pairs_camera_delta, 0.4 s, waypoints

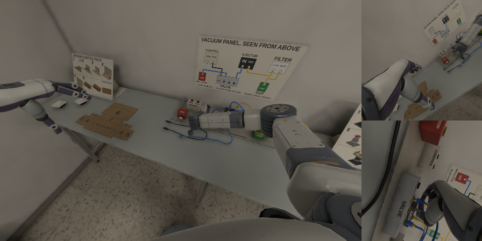R 206 -38 796, 87 8 48, -32 -65 69, 1, tips 18 35 106, 19 56 108, 7 45 62, -10 44 56, -22 42 50. L -309 -24 358, 16 43 89, -42 84 -34, 96, tips 15 12 123, 21 -106 124, 4 -106 125, -13 -107 122, -28 -104 102. Base. Head -13 46. Camera 617, 0 -70 -72

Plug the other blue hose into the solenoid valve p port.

R: position x=+0 y=+4 z=+4 rotation rx=-1.0 ry=+0.0 rz=+0.0 grip=-1 thumb thumb_x=+2 thumb_y=+15 thumb_z=-8 index index_x=+4 index_y=-15 index_z=-10 middle middle_x=+0 middle_y=+0 middle_z=+0 ring ring_x=+0 ring_y=+0 ring_z=-1 little little_x=+0 little_y=+0 little_z=+0 | L: position x=+0 y=+0 z=+1 | base forward=+0 left=+0 turn_left=+0.0 | head pan=+0.1 tilt=+0.0
